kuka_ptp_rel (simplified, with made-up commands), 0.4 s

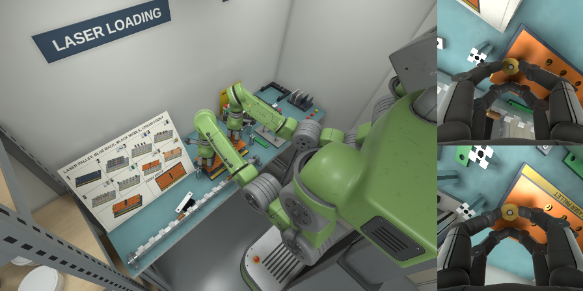R joints -23 11 60 42 121 147 17, 543 -4 51, 0 0 -100, -60 80 0, 18, tips 17 -17 146, 18 18 145, -18 3 145, -18 -6 145. L joints -2 -16 91 36 124 143 -109, 505 181 53, 0 0 -100, 57 -82 0, 19, tips 20 17 145, 18 -17 146, -18 -4 145, -18 5 145. Torso joints 683. Base. Camera 46 508 874, 48 -40 -78, -64 -77 0

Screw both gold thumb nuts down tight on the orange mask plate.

R: PTP_REL {A1 0.40, A2 0.92, A3 -2.28, A4 2.06, A5 -1.48, A6 1.72, A7 9.28}
R: GRIP(3.3)
R: SET_index({index_x -1.0, index_y 0.0, index_z 0.0})
L: GRIP(3.7)
L: SET_index({index_x 1.0, index_y 0.0, index_z 0.0})
